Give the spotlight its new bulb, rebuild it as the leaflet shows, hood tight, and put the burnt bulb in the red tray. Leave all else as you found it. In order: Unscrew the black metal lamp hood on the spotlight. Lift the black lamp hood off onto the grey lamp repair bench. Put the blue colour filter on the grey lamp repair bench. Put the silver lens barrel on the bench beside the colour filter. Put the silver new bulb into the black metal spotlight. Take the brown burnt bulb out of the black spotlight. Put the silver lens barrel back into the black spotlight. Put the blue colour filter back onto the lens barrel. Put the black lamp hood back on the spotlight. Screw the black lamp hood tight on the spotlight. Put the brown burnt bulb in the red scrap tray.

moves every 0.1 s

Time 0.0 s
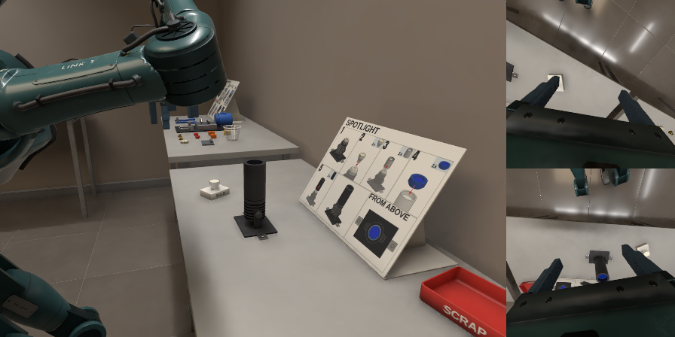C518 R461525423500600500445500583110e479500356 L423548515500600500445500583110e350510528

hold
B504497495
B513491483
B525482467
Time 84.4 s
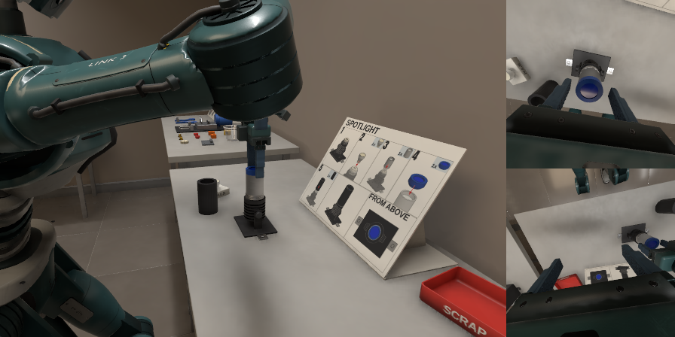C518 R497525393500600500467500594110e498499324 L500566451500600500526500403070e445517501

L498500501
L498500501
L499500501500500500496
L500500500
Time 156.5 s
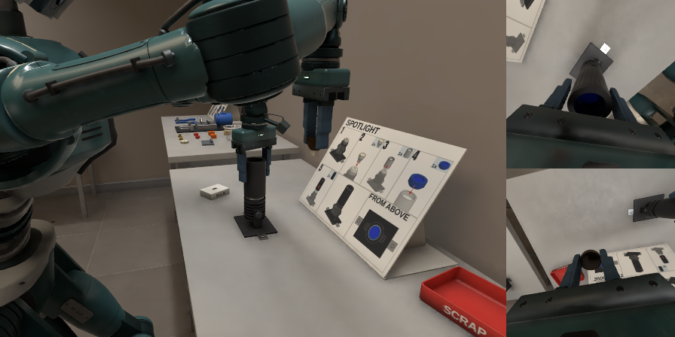C518 R527535392500600500467500594034e497497325 L500570451500600500431500428068e444519501

L500500500500447500500
L500500500500447500500e500499500
L499500501500448500500
L500500501500448500500
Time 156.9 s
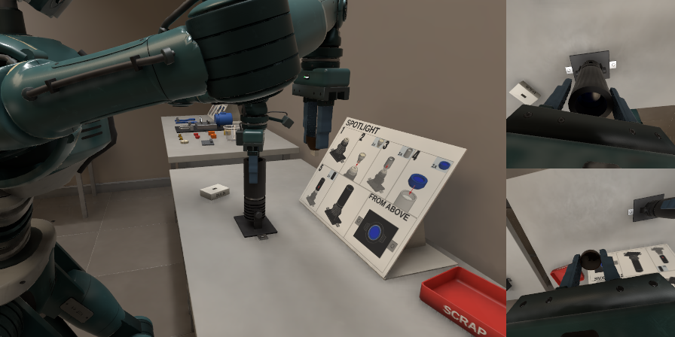C518 R527535392500600500467500594034e497496325 L499570451500600500503500400068e444519501

L500500500500447500500
L500500500500447500500
L500500500500448500500
L500500499500448500500
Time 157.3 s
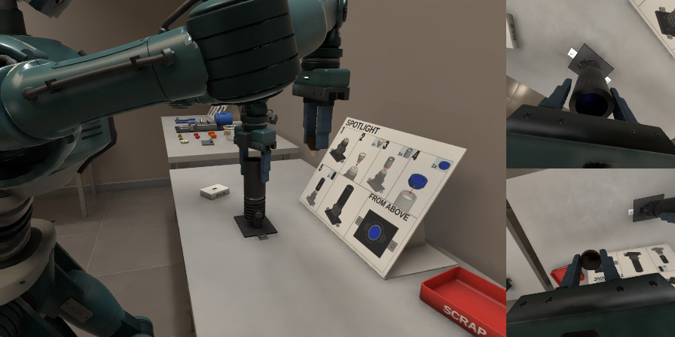C518 R527535392500600500467500594034e497496325 L499570451500600500574500432068e444521501

L500500499500447500500
L500500500500447500500
L500500500500447500500e499500501
L500500500500451500500
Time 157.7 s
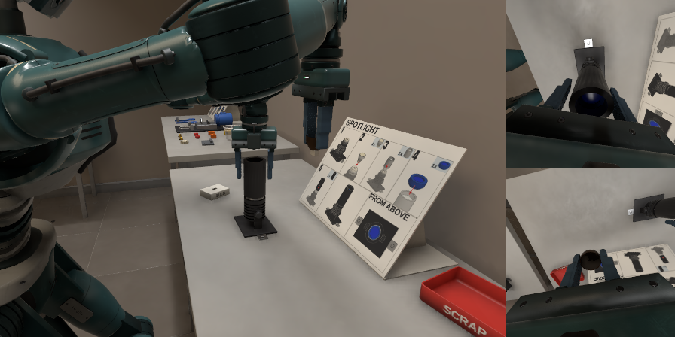C518 R527535392500600500467500594034e497496325 L500570451500600500600500506068e444521501

L500500501500457500500
L500501500500470500500
L500501500500487500500
L500500500500497500500
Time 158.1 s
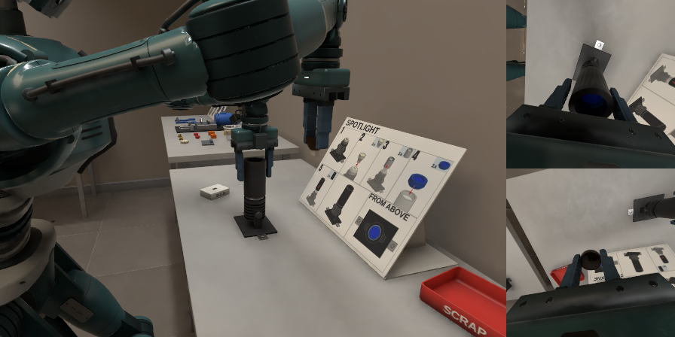C518 R527535392500600500467500594034e497496325 L500570451500600500592500540068e444522501

hold
L500500500500500500460
L500500500500500500460
L500500500500500500460
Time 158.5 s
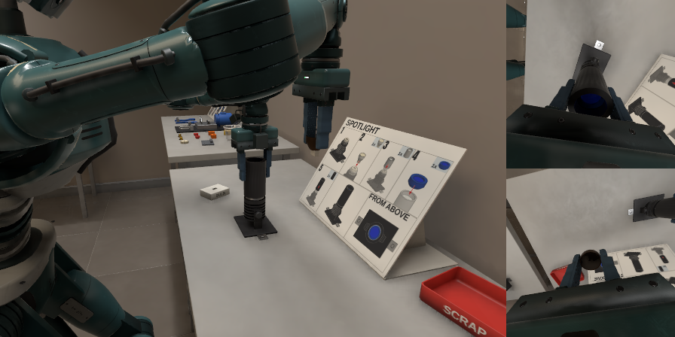C518 R527535392500600500467500594034e497496325 L500570451500600500591500541058e444522501

L499500500500501500460
L499500500500501500490
L499500500500500500490
L499500500500500500490
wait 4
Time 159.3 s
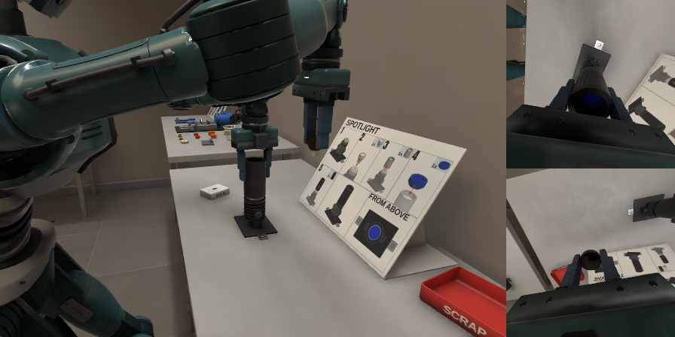C518 R527535392500600500467500594034e497496325 L500570451500600500592500540058e444522501

L499500500500504500500
L499500500500518500500
L499501500500533500500
L499502500500542500500
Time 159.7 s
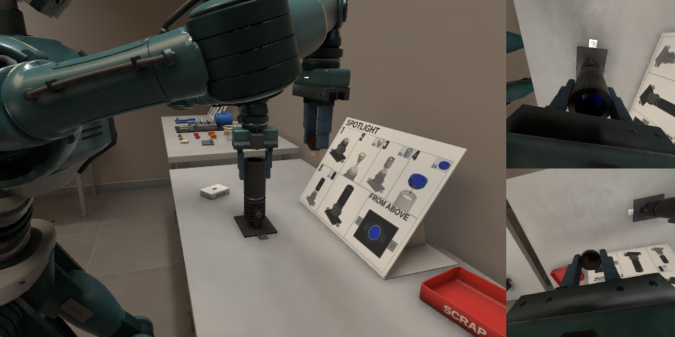C518 R527535392500600500467500594034e497496325 L500570451500600500600500508058e444522501

L499502500500546500500
L499502500500546500500
L499502500500546500500
L499502500500547500500
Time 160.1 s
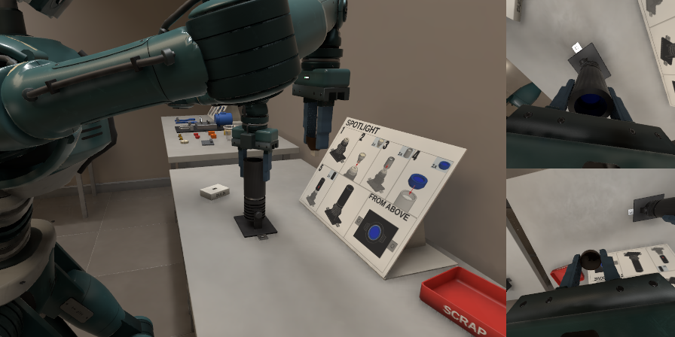C518 R527535392500600500467500594034e497496325 L500570451500600500582500442058e444521501

L499502500500547500500
L499502500500547500500
L499501500500547500500
L499501500500546500500
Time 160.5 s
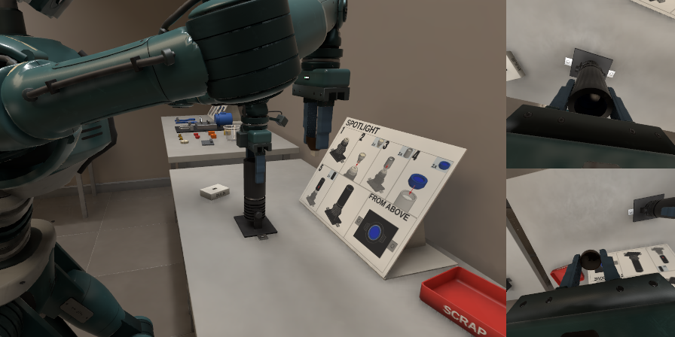C518 R527535392500600500467500594034e497496325 L500571451500600500525500403058e444520501

L499501500500546500500
L499501500500547500500
L499502500500547500500
L499502500500547500500
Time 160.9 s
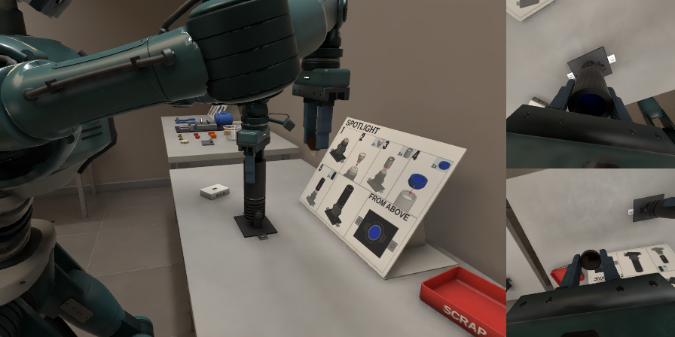C518 R527535392500600500467500594034e497496325 L500571451500600500458500409058e444520501

L499502501500546500500
L499501501500546500500
L499502501500547500500
L499502501500547500500
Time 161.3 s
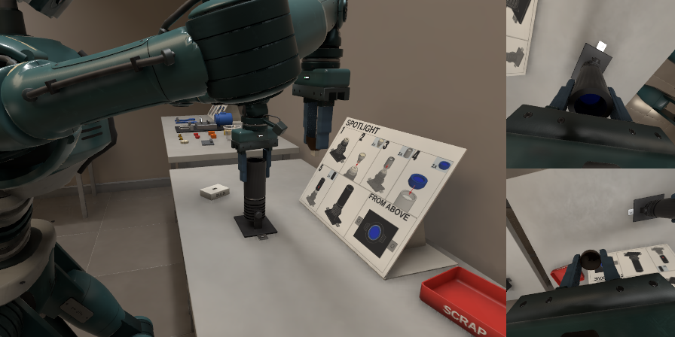C518 R527535392500600500467500594034e497496325 L500571451500600500409500458058e444519501

L499501501500546500500
L499501501500546500500
L499502501500547500500
L499502501500547500500
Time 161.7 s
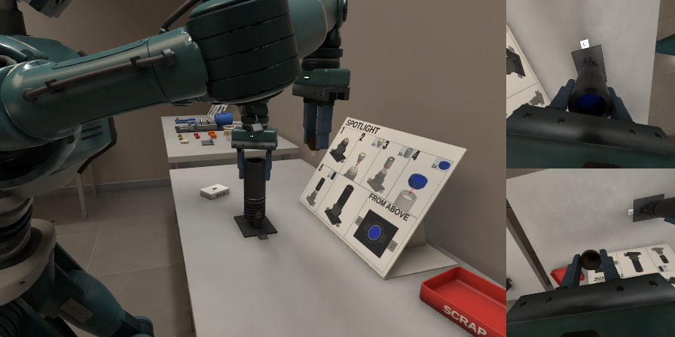C518 R527535392500600500467500594034e497496325 L500571451500600500403500526058e444519501

L499501501500546500500
L499501501500546500500
L499502501500547500500
L500502501500547500500
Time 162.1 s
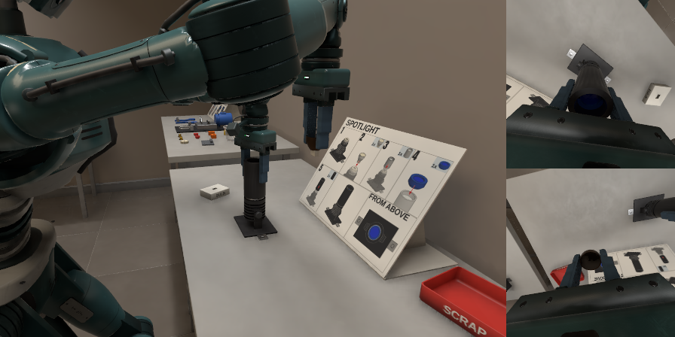C518 R527535392500600500467500594034e497496325 L500571451500600500442500582058e444518501

L500501501500546500500
L500501501500546500500
L500502500500545500500
L500502500500542500500
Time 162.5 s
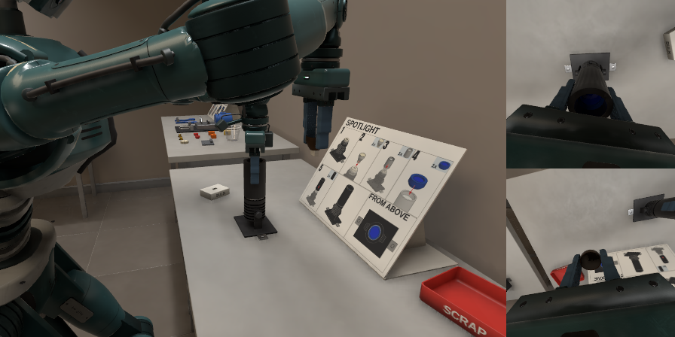C518 R526535392500600500467500594034e497496325 L500571451500600500506500600058e444518501

L500501500500531500500
L500501500500515500500
hold
hold
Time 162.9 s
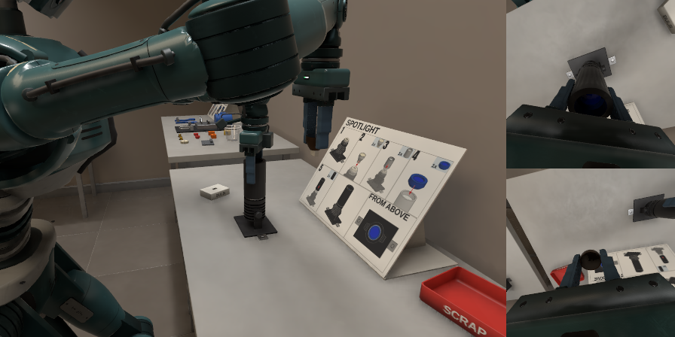C518 R527535392500600500467500594034e497496325 L500571451500600500527500596058e444518501

L500501500500500500515
L500501500500500500511
hold
hold
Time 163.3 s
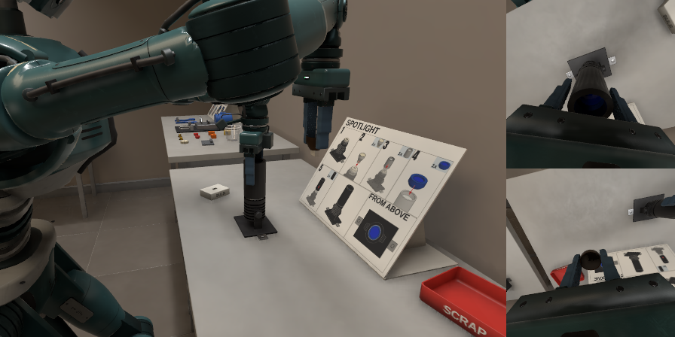C518 R527535392500600500467500594034e497496325 L500571451500600500527500596069e444518501

L500500500500497500500
L500500500500483500500
L500500500500467500500
L500500500500456499500
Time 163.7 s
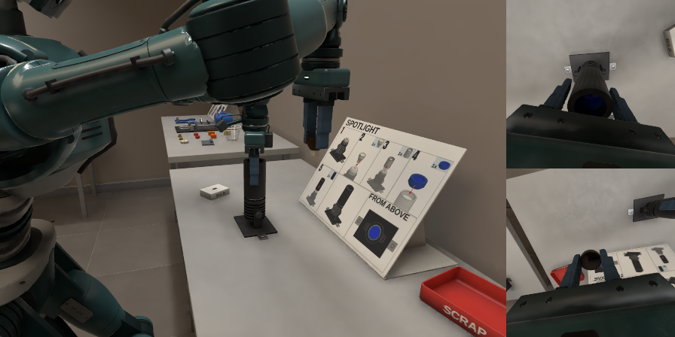C518 R527535392500600500467500594034e497496325 L500571451500600500493500600069e444518501

L500500500500451499500
L500500500500448500500
L499500500499447500500
L499500500499447500500
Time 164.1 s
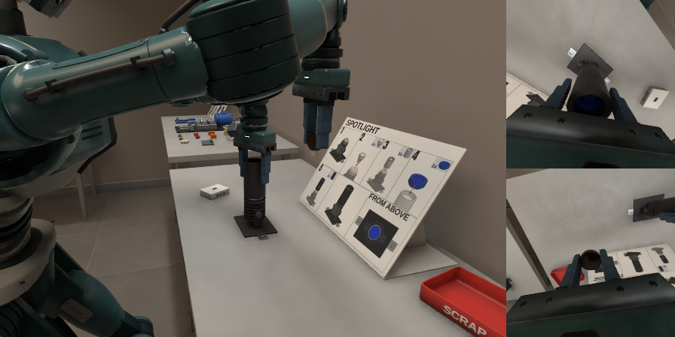C518 R527535392500600500467500594034e497496325 L500571451501600500425501566069e444519502

L500500500500447500500
L501500500500448500500
L500500499500448500500
L500500500500447500500
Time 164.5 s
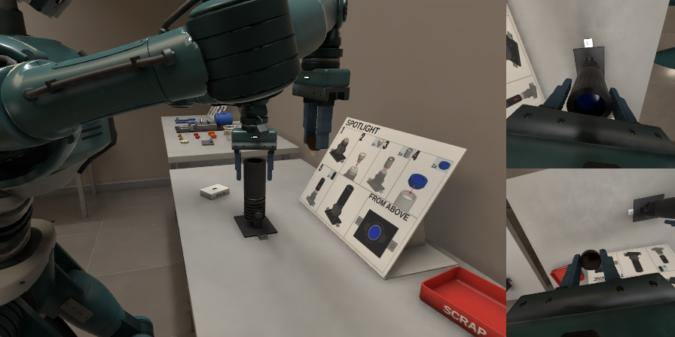C518 R527535392500600500467500594034e497496325 L500571451500600500400500492069e444520501

L500500500500447500500
L500500500500447500500
L500500500500448500500
L500500500500448500500
